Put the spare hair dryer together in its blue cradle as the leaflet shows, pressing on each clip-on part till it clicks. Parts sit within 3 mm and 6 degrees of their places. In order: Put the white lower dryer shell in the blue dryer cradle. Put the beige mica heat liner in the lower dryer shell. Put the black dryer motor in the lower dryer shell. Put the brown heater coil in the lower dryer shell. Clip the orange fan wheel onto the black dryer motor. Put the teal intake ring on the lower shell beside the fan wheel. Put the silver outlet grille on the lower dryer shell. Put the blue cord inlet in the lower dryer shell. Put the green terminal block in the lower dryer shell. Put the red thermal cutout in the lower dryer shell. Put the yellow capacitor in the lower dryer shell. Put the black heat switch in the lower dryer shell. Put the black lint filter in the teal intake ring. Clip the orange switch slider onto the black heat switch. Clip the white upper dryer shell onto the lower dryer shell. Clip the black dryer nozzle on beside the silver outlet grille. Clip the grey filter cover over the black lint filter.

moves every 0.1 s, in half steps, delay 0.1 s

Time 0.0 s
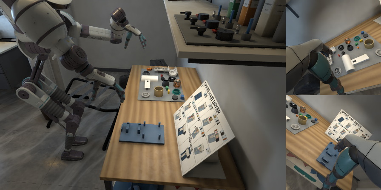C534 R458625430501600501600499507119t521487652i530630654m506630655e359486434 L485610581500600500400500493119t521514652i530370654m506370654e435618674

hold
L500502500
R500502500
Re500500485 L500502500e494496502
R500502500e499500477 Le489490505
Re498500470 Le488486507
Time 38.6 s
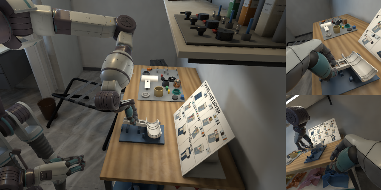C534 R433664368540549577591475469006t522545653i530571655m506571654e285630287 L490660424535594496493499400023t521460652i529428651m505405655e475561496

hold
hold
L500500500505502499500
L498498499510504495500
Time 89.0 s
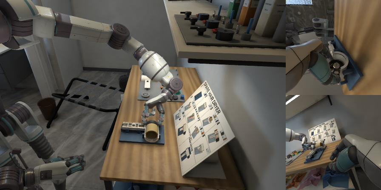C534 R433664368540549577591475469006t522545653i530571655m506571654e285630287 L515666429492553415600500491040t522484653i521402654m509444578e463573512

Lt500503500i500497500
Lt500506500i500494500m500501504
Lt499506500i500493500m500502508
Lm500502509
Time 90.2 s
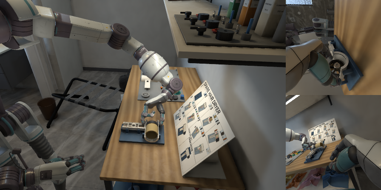C534 R433664368540549577591475469006t522545653i530571655m506571654e285630287 L515666429492553415600500491051t521491653i521394655m509445592e463573512

L502474501
L502458513503504495500e499466521
L501452529508508491500t500498500i500502500
L507456551512514484500
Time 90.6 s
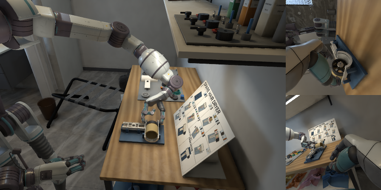C534 R433664368540549577591475469006t522545653i530571655m506571654e285630287 L515661430492554416599499490051t521491653i521394655m509446593e463569515

L510468569518518478500t501493500i501507500m500500498
L515478576520522475500t500498500i500502500m499500500
L517486578520522475500t500496500i500504500
L516490579520522475500t500501500i500498500m500500501
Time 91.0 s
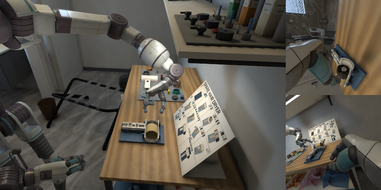C534 R433664368540549577591475469006t522545653i530571655m506571654e285630287 L517654443492564423596485477044t522486653i522399655m509446592e460560522

L516490579520522475500t500501500e485464528
L517490578521522473500e485464526
L518492579523522474500
L520492580523522474500
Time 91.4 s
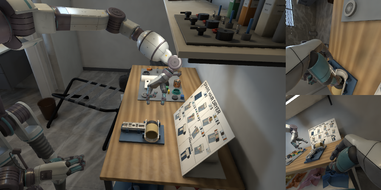C534 R433664368540549577592475469006t522545653i530571655m506571654e285630287 L520652460493575434587472460045t522487653i522397655m509446593e457553528

L519496581522522476500
L523494582522522476500
L525490583522522476500
L525492583522524476500
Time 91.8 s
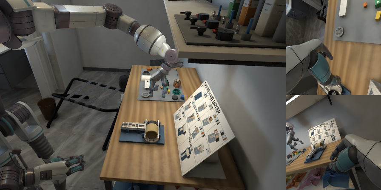C534 R433664368540549577591475469006t522545653i530571655m506571654e285630287 L525651478499584446573464442045t522487653i522397655m509446593e452549534

L527492584523524474500
L530492583523524474500
L530492583522524476500e473484526
L528494582520524475500
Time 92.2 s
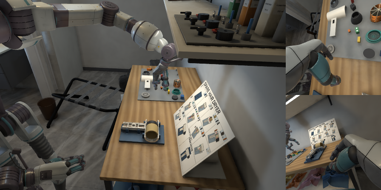C534 R433664368540549577591475469006t522545653i530571655m506571654e285630287 L531649496506591459555463425045t522487653i522397655m509446593e446546540

L529494580520524475500
L527496579520522475500
L526496576520524475500
L525500575520524475500
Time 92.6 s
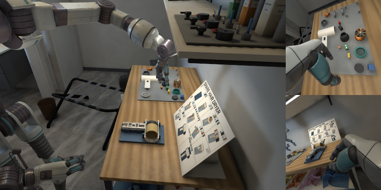C534 R433664368540549577591475469006t522545653i530571655m506571654e285630287 L537648513516594470534466412045t522487653i522397655m509446593e440544545

L524502573520524475500
L522504569519524472500
L519504570519524472500
L517506566518524474500
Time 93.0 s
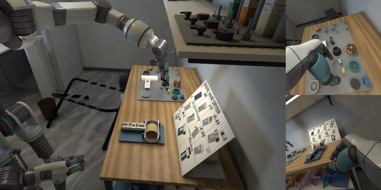C534 R433664368540549577592475469006t522545653i530571655m506571654e285630286 L544648531530593480509476403045t522487653i522397655m509446593e430545552

L515508565516524473500
L515514565516524473500
L515516565516524473500
L512518558515522474500
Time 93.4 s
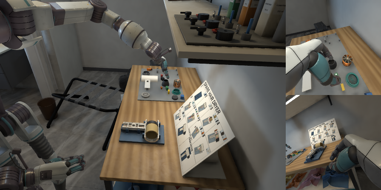C534 R433664368540549577591475469006t522545653i530571655m506571654e285630286 L548650545543589484488488401045t522487653i522397655m509446593e423545556

L508520549513520478500
L504526535509516482500
L502528524505510487500
L502518513
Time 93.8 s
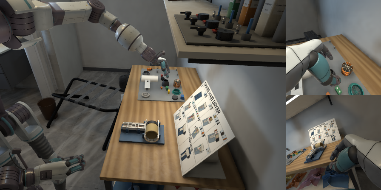C534 R433664368540549577591475469006t522545653i530571655m506571654e285630287 L550653553552584485475498403045t522487653i522397655m509446593e421545558

L501508503501502498500
hold
hold
L518504497
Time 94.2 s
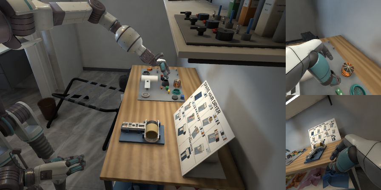C534 R433664368540549577591475469006t522545653i530571655m506571654e285630287 L550656555554583485473500404045t522487653i522397655m509446593e421546557

L538510495
L558518488e558510465
L569522486
L568522485
